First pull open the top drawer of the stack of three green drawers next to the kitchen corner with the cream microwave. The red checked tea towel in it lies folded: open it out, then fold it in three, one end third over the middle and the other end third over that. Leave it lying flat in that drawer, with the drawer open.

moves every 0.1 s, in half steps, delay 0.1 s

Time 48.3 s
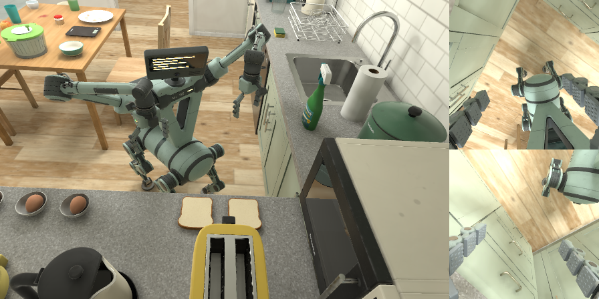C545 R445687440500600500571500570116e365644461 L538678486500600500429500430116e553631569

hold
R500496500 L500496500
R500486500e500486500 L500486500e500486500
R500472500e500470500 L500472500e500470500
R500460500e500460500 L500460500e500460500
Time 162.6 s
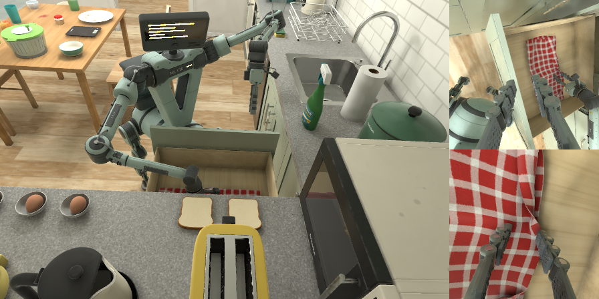C545 R495752395517597481497481402044e402682425 L544673484500591458499458409030e573621590

R502456500
R500448500
R500458498
R500472498
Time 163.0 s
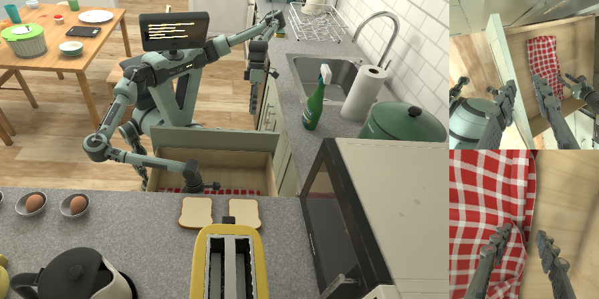C545 R495742395517596480497481402044e402680425 L544673484500591458499458409030e573621590

R500488502
hold
hold
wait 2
R528504510505500503482
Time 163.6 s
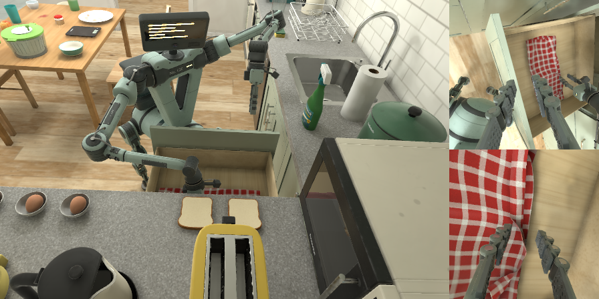C545 R495740395517597480497481402044e402678424 L544673484500591458499458409030e573621590

R556508522507500505469
R579512531509500509500e590508493
R588514534511500508500e605506497
R579520529509498507500
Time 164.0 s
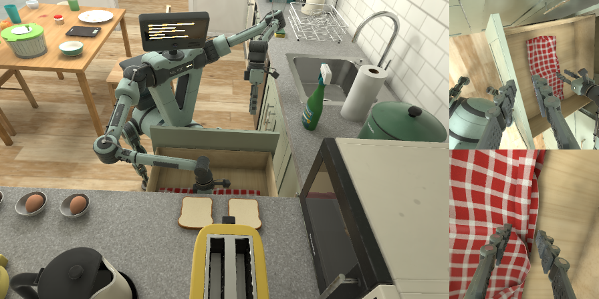C545 R506742400514598485497486401042e414680423 L544673484500591458499458409030e573621590

R561526519507498507500
R546528513505500505500
R540530510505500503500
R525530506502500502500
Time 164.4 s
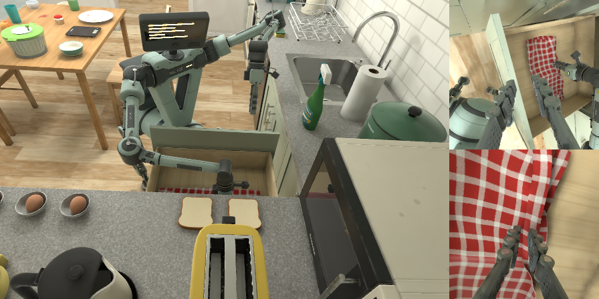C545 R522747405507599492499492400013e435683426 L544673484500591458499458409030e573621590

R510528503
R502522500
R500516500500500500511
R500508500
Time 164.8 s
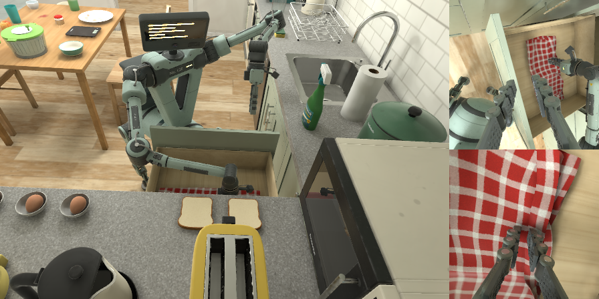C545 R524753405507600493499493400013e437685426 L544673484500591458499458409030e573621590

R500504498500500500523
R499504494
R499502490500500500523
R500502486
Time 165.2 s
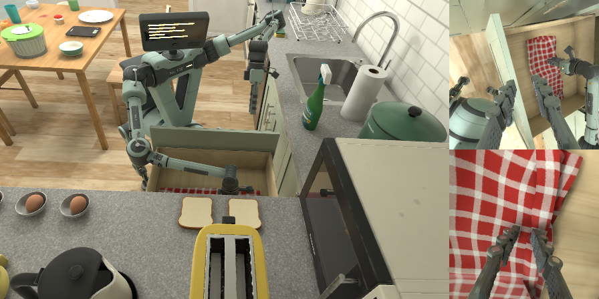C545 R524753405506600493499493400034e437685427 L544673484500591458499458409030e573621590

R500500484500500498517
R500500484
R500502486500500500517
R500502488
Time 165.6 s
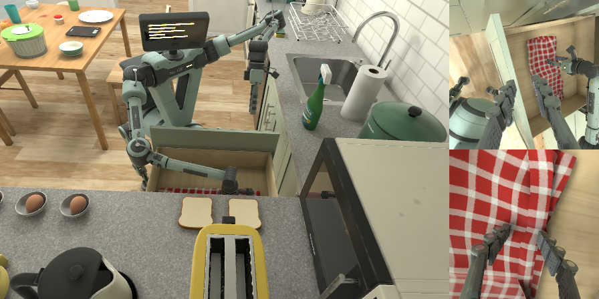C545 R524753402507600493499493400059e437685427 L544673484500591458499458409030e573621590

R500504488
R500504486
R500506486
hold
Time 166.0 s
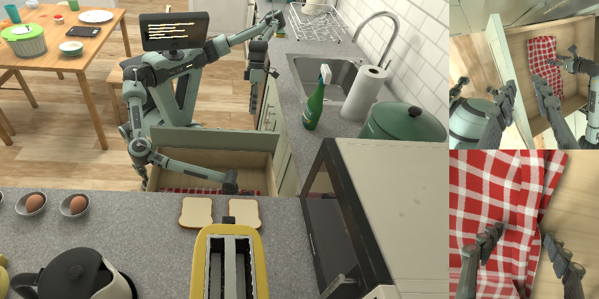C545 R524754399507600494499494400073e439685427 L544673484500591458499458409030e573621590

R499502496
R498490498
R498474498
R500456500
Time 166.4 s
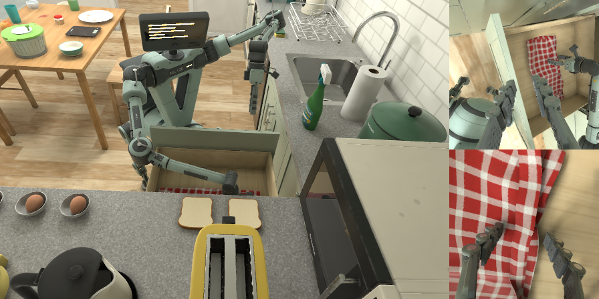C545 R524753398507600494499494400072e439684427 L544673484500591458499458409030e573621590

R502450500
R500458500
R500472500
R500486500
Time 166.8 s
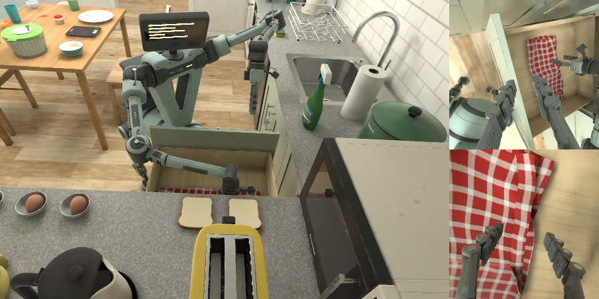C545 R524743398507600493499493400072e438680425 L544673484500591458499458409030e573621590

hold
hold
R510500501498500498472 L501518480502500502488
R521500503493502497460 L502538455507500503478
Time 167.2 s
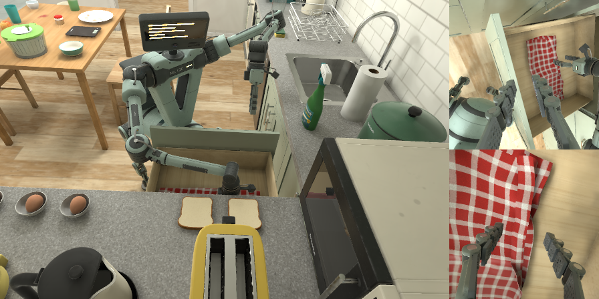C545 R524742398507600493499493400072e438680425 L544673484499591458499458409030e573622588

R531502504491502495460 L503556435511500505500
R535500505489500494460 L503564425511502505470
R537498505487500494500 L505570422511502505500e494516406
R537500505487500494460 L505574424507500505500e491522412
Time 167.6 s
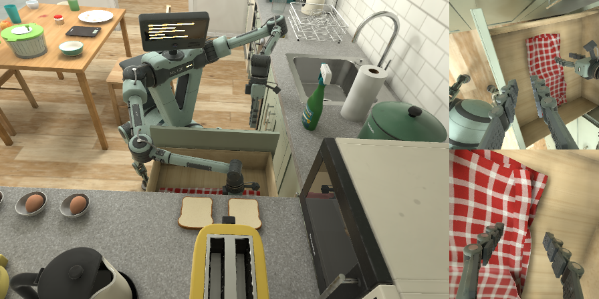C545 R530742399510599487498487401066e441680426 L544684471496593464499464407019e573623574

R533504505489500494460 L504578433498500502500e498534434
R529506506489500492460 L505586439490500501500e506544455
R527508504489500492500 L506590443484498500500e507546467
R527510504489500494500 L504592447482498499500e506546469
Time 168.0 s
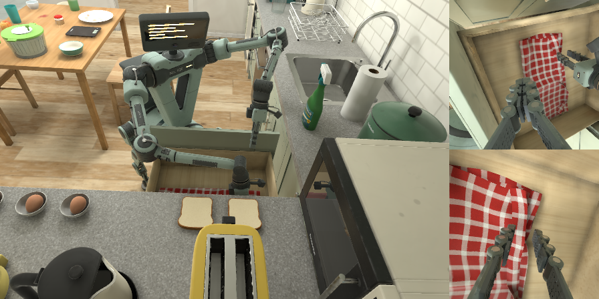C545 R537742400515596478497478402031e444680427 L545701456494594466500466406000e573630558

R527510506489500492500 L504590447482500499500e503548467
R527508506489500492500 L506590447482500501500e501554465
R525508504491500491500 L504590447482500501500e499558466
R525510504491500493500 L505590449482500499500e495558462
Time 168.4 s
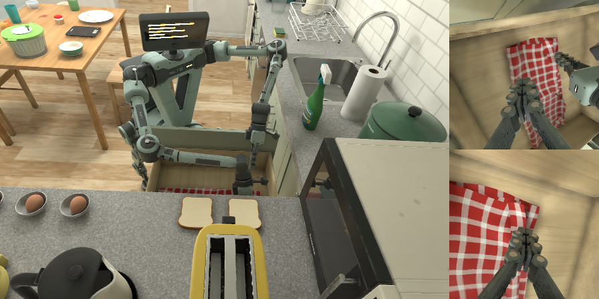C545 R544744401521593469495469405000e447683429 L547724442494588453501453412000e573645547

R519512503491500495500 L504584455486500500500e493556467
R513516504493500497500 L503576465490498499500e492552471
R506518501 L503568475e490544475
R500518500500500498500 L499562482e488542473
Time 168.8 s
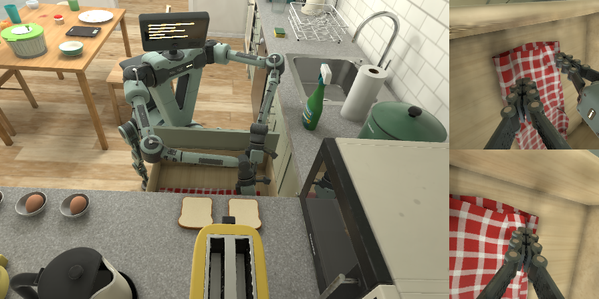C545 R548748402524590464494465407000e448685430 L547742433494584446501446416000e571656540

R500518498 L502550488e491532483
R500520500 L501538494e495522491
R500516500 L502526498e495512491
R500514500 L498518500
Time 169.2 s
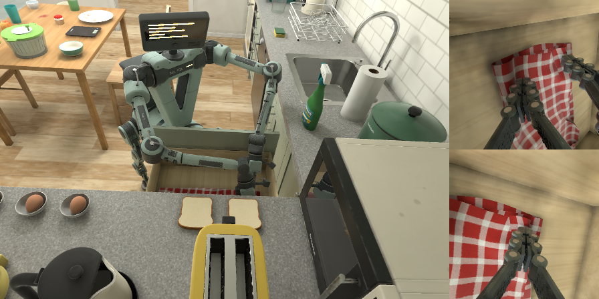C545 R548751401525590464494465407000e448686430 L547751431494584445501445416000e569661538

R500506500 L500506500
hold
hold
hold
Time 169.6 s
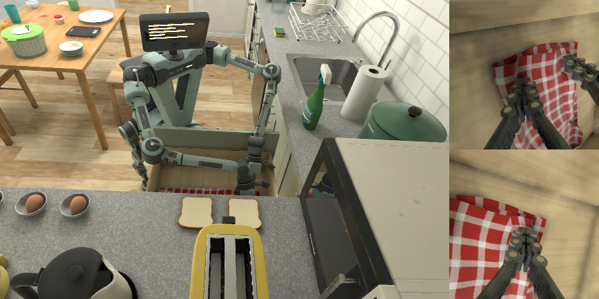C545 R548753402525590464494464407000e448687430 L547754431495584445501445416000e569662537

hold
R500502500 L502504500
R500502498
R501502492 L500504500
R500502486
R501502476
R500502470
